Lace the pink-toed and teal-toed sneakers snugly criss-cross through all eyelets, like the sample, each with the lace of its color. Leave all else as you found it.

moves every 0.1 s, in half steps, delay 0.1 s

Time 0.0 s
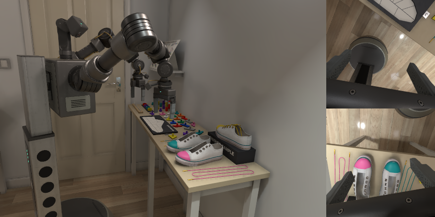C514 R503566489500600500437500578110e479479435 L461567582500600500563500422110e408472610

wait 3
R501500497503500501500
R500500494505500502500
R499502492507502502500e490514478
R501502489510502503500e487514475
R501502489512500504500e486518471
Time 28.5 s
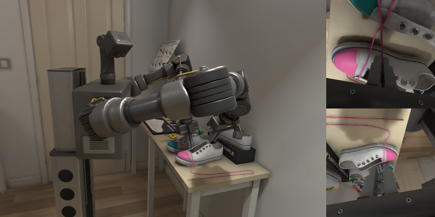C514 R552579451479584550412506453011e526515364 L539608493524597491587483547004e528509550

R472564598494502481500e540516567 L501502497466508474500
R473564596494502481500e540514579 L503502497463508479500
R474560591494502481500 L503502497464508481500
R476554584494500483500 L502504499464508483500
R482540565497500486500 L500502500477506487500
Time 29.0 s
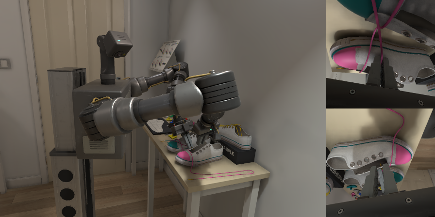C514 R546594474493589545413516453011e535518381 L540609492540583462586480547004e528519569

R487528542499500490500
R494514519
hold
hold
hold
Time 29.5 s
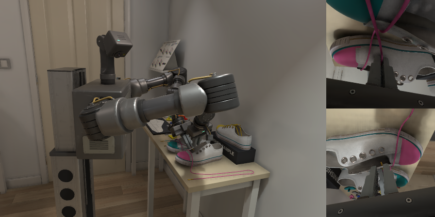C514 R543599481498590544414521453011e539520391 L540609492543578455586480547004e527527578

hold
hold
R500518506
R499536517497498499500
R500548523
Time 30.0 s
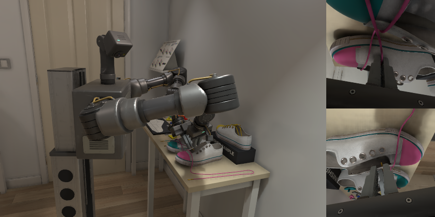C514 R543601482498590544414521453011e539521391 L540609492543578455586480547004e527527578

R499542522
R499532515
R497522510
R499512504
R499506503
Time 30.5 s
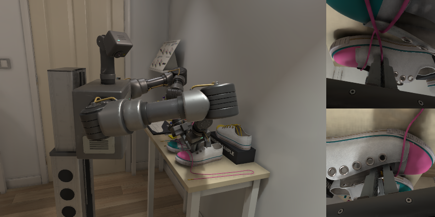C514 R543610486498590543415521452011e542527397 L540609492543578455586480547003e527527578

hold
R500500500500500500488
hold
R500500500
Re499494503
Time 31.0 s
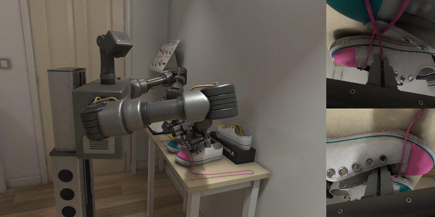C514 R543610486498590543415521452002e542528398 L540609492543578455586480547004e527527578

hold
hold
hold
R500500500500500500509 L500500500500500500510
L500500500500500500509
hold
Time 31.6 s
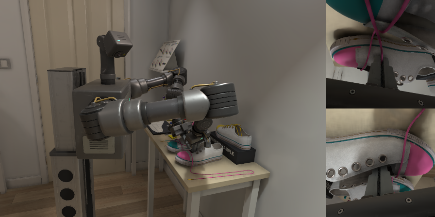C514 R543610486498590543415521452002e542527398 L540609492543579455586480547005e527527578

hold
L499496503
L496490506
R499504498494504502500 L490476514e486470513
R501510496484512503500 L486458528e472454529
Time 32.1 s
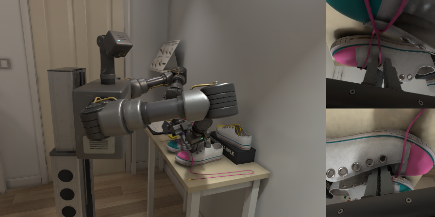C514 R543610486498590543415521452003e542527398 L539608493543578455586480547013e526527578

R502512493467520503509 L489438542e454442550
R501510489454524501500 L496424556e435442571
R499506485448524501500 L500430555
R502502480448522503500 L500446542
R502500482460516501500 L501470523
